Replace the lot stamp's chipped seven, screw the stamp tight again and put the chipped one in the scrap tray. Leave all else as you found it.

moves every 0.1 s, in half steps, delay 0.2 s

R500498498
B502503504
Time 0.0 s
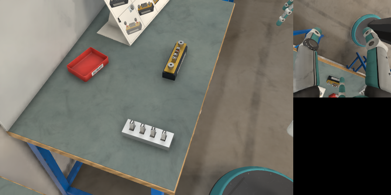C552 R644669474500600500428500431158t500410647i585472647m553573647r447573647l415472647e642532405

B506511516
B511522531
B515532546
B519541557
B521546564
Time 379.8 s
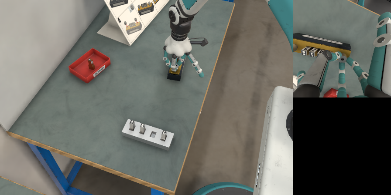C552 R528711456500600500414500449021t500484648i612464630m512516649r488515650l387463629e557567401

R497498494500574500500
R498498496500574500500
R498498496500574500500
R498498496500574500500
R498498496500574502500
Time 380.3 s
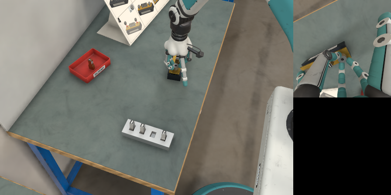C552 R528711456501600500401501516021t500484647i612464630m512516649r487515650l387463629e557567401

R500498496500574502500
R500498498500574500500
R498498498500574500500
R498498498500572500500
R500498500500572500500
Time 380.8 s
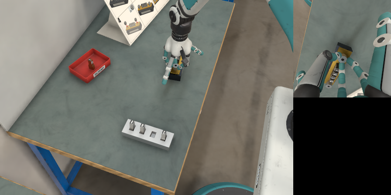C552 R528711456500600500435501576021t500485647i612464630m512516649r488516650l387463629e557567401

R500498500500574500500
R500496500502574500500
R500496500502574500500
R500496500500574502500
R500496500500572502500
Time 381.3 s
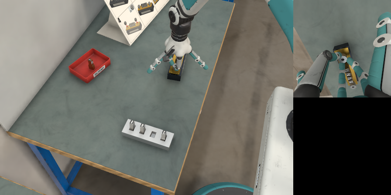C552 R527711455501600500499500600021t500485647i612464630m513516650r488516650l387463629e557567401

R502496500500572500500
R502498500500572500500
R502498500500574500500
R502498502500574500500
R502498502500572500500t500501500
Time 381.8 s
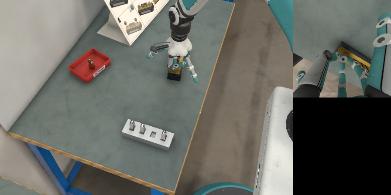C552 R527711455500600499563500578021t500485647i612464630m515516650r489516650l387463629e557567401

R502496502502572500500t500502499
R502498502502568500500m494499499
R502498500500544500500t500505498
Rt500508496r502497499
Rt500510495m497498499r503497499
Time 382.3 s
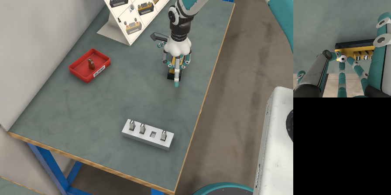C552 R527711456500600500598500520023t500483648i612464630m514515650r488516650l387463629e557567401

hold
Rt500502499m498498499r502498499
Rt500501500m499499500r500499500
R504498500500492500500t500499500m500500499r499500500
R504496498500458500500m500501500r499501500
R502494498500422500500t500500499m501501500
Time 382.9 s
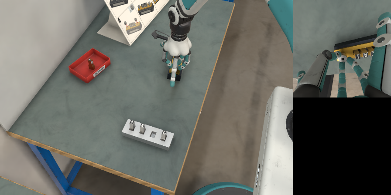C552 R527711456500600500599500514023t500482648i612464630m514516650r488516651l387463629e557567401

R502492496500404500500t500500499m501502500r500502499
R502492496500402500500t500497499m502503499r498503499
R502494498500402500500t500494500m502504499r496505499
R502496500500402500500t500494500m501504498r497504498
R502498500500402500500t500497500m500502498r499502498
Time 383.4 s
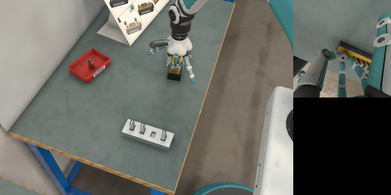C552 R527709456500600500561500579027t500480647i612464630m515518649r487518650l387463629e557566401

R500498498500402500500t500499499m499500498
R500498498500402500500m499499499r501499499
R502498498500404500500
R502500498500404500500t500501500
R502500498500402500500
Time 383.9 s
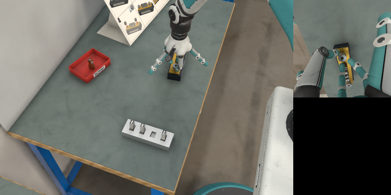C552 R527709456500600500472500596033t500476647i612464630m515520647r485520647l387463629e557566400

R502498500500402500500
R502498500500402500500m499500500
R502498498500402500500
R500500498500402500500
R500500498500402500500
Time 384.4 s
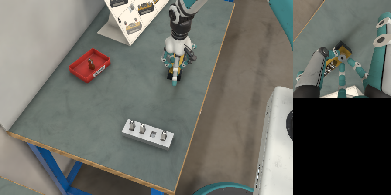C552 R528710456500600500406500534032t500477647i612464630m514519647r486520647l387463629e557566401

R502500498500402500500
R502502498500404500500
R502504498500404500500
R500504498500402500500
R500504498500408500500
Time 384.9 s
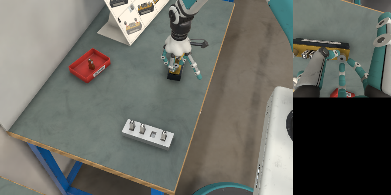C552 R528710456500600500416500445031t500477647i612464630m514519647r486520647l387463629e557567401

R502502498500444500500
hold
R502498498502498500500
hold
hold
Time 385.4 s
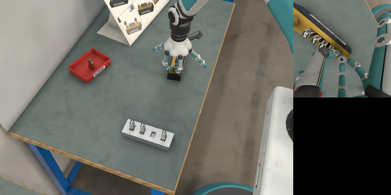C552 R527711456500600500456500410031t500477647i612464630m514519647r486520647l387463629e557568401

Rt500509500m496493500r505494500
hold
Rm496493500r505494500
Rt500511498m495494500r504493500
Rt500514495m495494499
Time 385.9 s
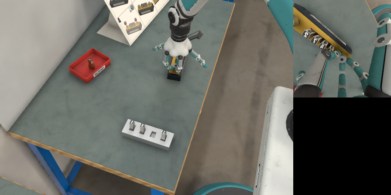C552 R527711456501600501456501410022t500481648i612464630m511515647r489516648l387463629e557568401

Rt500518492m495494499r504493499
Rt500521489m495494499r503493499
Rt500523485m496493499r503492499
R500502496t500523484m496492498r504490498
Rt500521485m495490497
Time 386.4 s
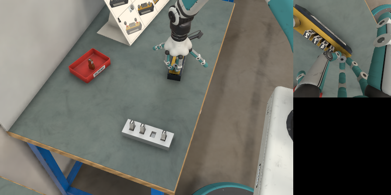C552 R528711456500600501456501410021t500483649i612464630m510515651r489516651l387463629e557567401

hold
hold
R499500494500510500500
R499500494500518500500
R499500494500522500500
R499500494502524500500
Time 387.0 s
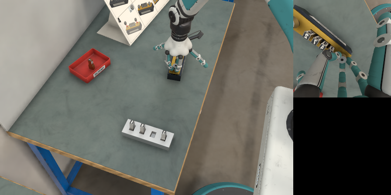C552 R528711456500600500453500412020t500484647i612464630m510515652r489517653l387463629e557568401

R499500494502524500500
R499500494500522500500
R499500494500524500500
R499502494500524500500
R499500494500524500500
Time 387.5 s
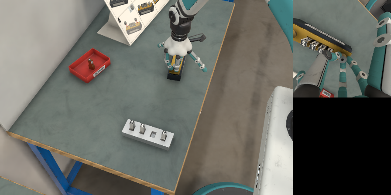C552 R528711456500600500436500423020t500484647i612464630m513514652r491518653l387463629e557568401

R499500492500524500500
R499500492502524500500t500501501
R499500492502522500500t500502501r503490497
R499500492500518500500t500503500m489494496r503491497
R500500496500512500500t500508497m490497497r505492497
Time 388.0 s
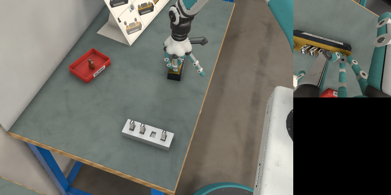C552 R528711457500600500421500439020t500485647i612464630m515512652r490516653l387463629e557568401

R502500498500508500500t500513493r505492497
R502500496500508500500t500517490
R500500496500510500500
R500500496500510500500t500504497
R500500496500508500500t500506496
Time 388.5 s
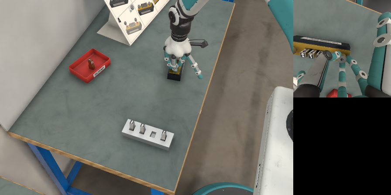C552 R528711456500600500415500448019t500483648i612464630m514510652r490515653l387463629e557567401

R500500496500508500500t500509495
R502500496500508500500t500514493
R502500496500508500500t500518491
R502500496500510500500t500521490r503491497
R502500496500510500500
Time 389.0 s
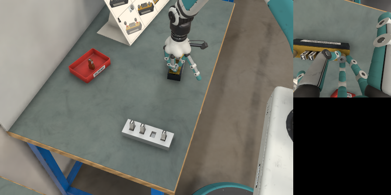C552 R527711456500600500411500454020t500482648i612464630m514510652r490515653l387463629e557568401

R500500496500508500500
R497500494500508500500
R497500494500508500500
R497500494500508498500
R497500494500508498500t500503497
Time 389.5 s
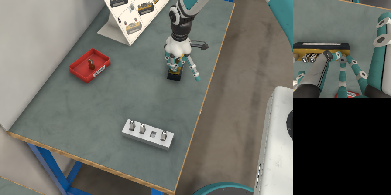C552 R528711456500600500408500461020t500484648i612464630m514512652r490517654l387463629e557568402

R497500494500510500500t500504496
R499500494500510500500t500506494
R502500496502508500500t500511492m490498497
R502500498502508500500t500516491m491499498r505491496
R502500500500508500500t500520491m491500498
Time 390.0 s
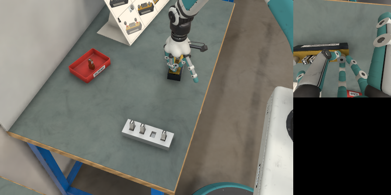C552 R527711456500600500405500468020t500481648i612464630m513510651r490515654l387463629e557568401

R500498500500508500500
R500498500500510500500
R498500500500514500500t500503500
R498500498500520500500t500503499
R498500498502524500500t500505498m491498497r504488495
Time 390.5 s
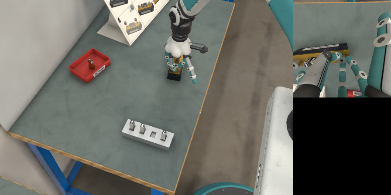C552 R528711456500600500403500476019t500485647i612464630m513511652r490518654l387463629e557567401

R498500500502524500500t500508497r503488496
R500500502500522500500t500510495m491501498
R502498502500524500500t500512493m491502499
R500498502500524500500
R500498502500522500500
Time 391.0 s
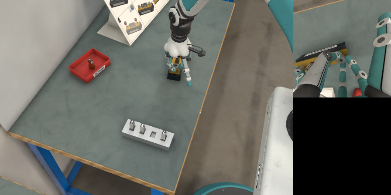C552 R528711455500600500400500495019t500483648i612464630m513509651r491517654l387463629e557568401

R500498502502518500500
R500498502502512500500
R500498500500508500500
R502498502500508500500t500504498m493496497
R502498502500510500500t500506497m494494497
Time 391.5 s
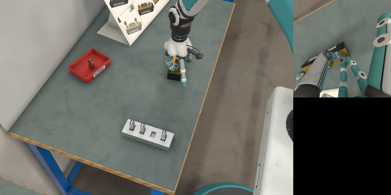C552 R528711455500600500401500512019t500484648i612464630m511513652r493518653l387463629e557567401

R502498500500510500500t500508497r498487497
R502498500500508500500t500511495m494493497
R502498500502508500500t500514493
R502498500502508500500t500517491m494493497
R502498500500508500500
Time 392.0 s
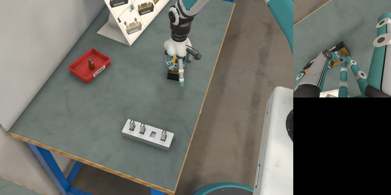C552 R527711456500600499402500520019t500483648i612464630m512512652r495518653l387463629e557568401

R502500500500508500500
R500500500500508500500
R500498500t500504498
Rt500505497
Rt500507495
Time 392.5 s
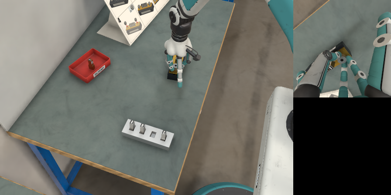C552 R528711456500600500404500526019t500484648i612464630m513512653r495519653l387463629e557568401

Rt500511493
Rt500518493m501509501r490502501
Rt500516496m497506500r491497500
Rt500513498
Rt500514497m498500499r500498499
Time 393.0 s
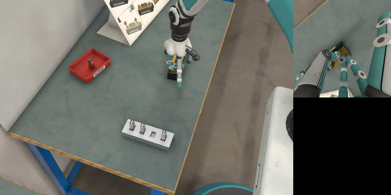C552 R528711456500600500404500527021t500484648i612464630m513513653r492520654l387463629e557568401

Rt500518493r502500499
Rt500520490m499499499r502501499
Rt500519486m499499499r501500499
hold
hold
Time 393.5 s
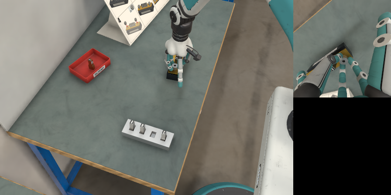C552 R528711456500600499404500527023t500491649i612464630m514520654r487521654l387463629e557568402

hold
hold
Rt500491504m498498499r499497499
Rt500486506m498500499r497497499
R498496500502502500500t500481507m497502499r496497499
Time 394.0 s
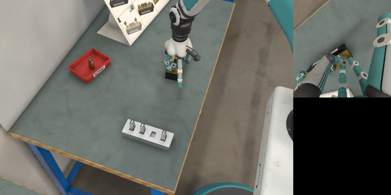C552 R528712456500600499404500528021t500495644i612464630m515520654r486522654l387463629e557568402

R502498498500506500500t500489504r496499500
R502498496500508500500t500503499m498503499r497500500
R502498498500500500500t500510496m498503499
Rt500510496
Rt500506498m498503500
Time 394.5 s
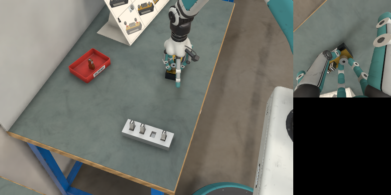C552 R527712456500600500405500531032t500482650i612464630m513523653r481519653l387463629e557568401

Rm498503499
Rm498503499
Rt500500499m497493497r511491495
Rt500496499m498485495r511492494
Rt500491499m499488495r507496494
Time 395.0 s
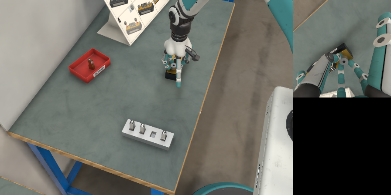C552 R527712456500600500404500529028t500489647i612464630m510527652r481519653l387463629e557568401

Rt500487499m500492494r504500493
Rt500488500m503496493r502504493
Rt500490501m505499494r500507494
Rt500495501m504500495r500506496
Rm503501497
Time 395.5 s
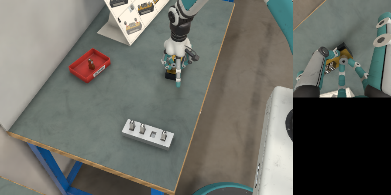C552 R527712456500600500404500530033t500476646i612464630m514520646r485520646l387463629e557568402

Rm501502500r499501501
Rm500502503r499499503
Rm499502504
R500498500500488500500
R498498500500474500500r500499501
R496498500500466500500
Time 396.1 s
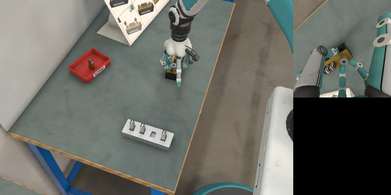C552 R527712456500600500404500529040t500472647i612464630m518522645r484523646l387463629e557568401

R496498500500464500500
R496498500502464502500
R496498500502466502500
R498498498500466500500
R500498498500464500500
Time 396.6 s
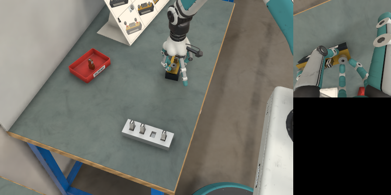C552 R526712457500600500400500499040t500472647i612464630m517522647r484523647l387463629e556568402

R500498498500464500500
R502498498500466500500
R502498498500476500500
hold
hold
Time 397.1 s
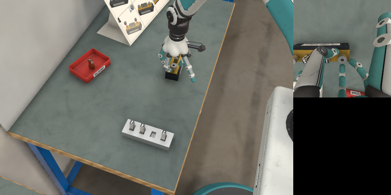C552 R526712457500600500406500466039t500472647i612464630m517522647r484523647l387463629e556569402

Rt500504500m498497500r502497500
Rt500513500m495494501r504493501
Rt500513500
Rm495494500r504493500
Rt500505499m495494500r505494500
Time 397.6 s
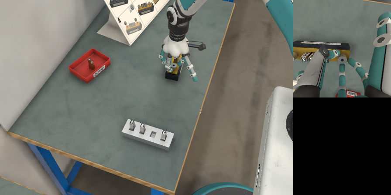C552 R526712457500600500407500462030t500480647i612464630m514519648r486519647l387463629e556569402

Rt500507498m495494500r505494500
Rt500509496m495494500
Rt500512494m495494499r505494499
Rt500514492m495494499r505494499
Rt500515490m494494499
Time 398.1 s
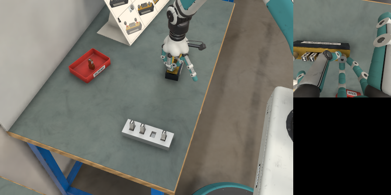C552 R526711457500600500407500463021t500483648i612464630m512516650r489515650l387463629e556568401

Rt500517489m493493498r506493498
Rt500517488r507492497
hold
R500498498502508500500
R500498498502514500500
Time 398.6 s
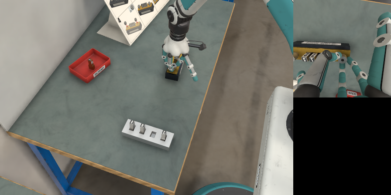C552 R526711457499600500407499463020t500485646i612464630m512516652r489516652l387463629e556568402

R500498498500518498500
R500498498500520498500
R500498496500518500500
R500498496502518500500t500501500
R500500496502520500500t500503501
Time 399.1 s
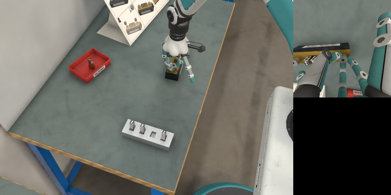C552 R526711457500600500403500476021t500485646i612464630m514515653r491517652l387463629e556569402

R500500496500520498500t500504501
R502500498500518498500t500509499m490496497r503492497
R502500498500518500500t500513495m490497497
R502500500500520500500t500516491r504491496
R502500500500518500500
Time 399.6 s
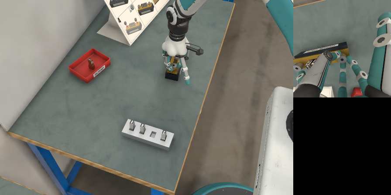C552 R525711456500600500400500493021t500482650i612464630m514513652r492517652l387463629e556568401

R502500500500510500500
R500498500502504500500
Rt500503497
Rt500504495
Rm494496497r502492497
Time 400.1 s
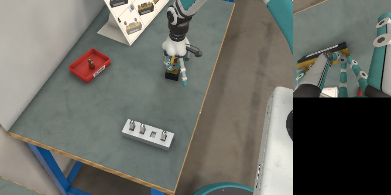C552 R526711456500600500400500503021t500484648i612464630m513514653r493518652l387463629e556568401

Rt500503499m499498499r500498499
R504498500t500502501m502500500r500502500
Rt500501501m502501500r499502500
hold
Rt500499500m501501499r498501500
Rt500497500m502502499r497502500
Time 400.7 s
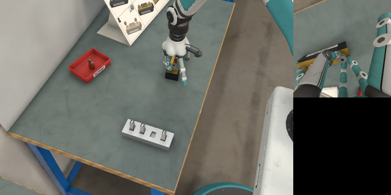C552 R526711457500600501400500503024t500482649i612464630m514516652r493520652l387463629e556568401

Rt500494499m503504497r495503498
Rt500493498m502504496r495501496
Rt500493498m501504496r495501496
Rt500496499r496500497
Rt500499500m499501499r498500499
R502498498500494500500t500502500
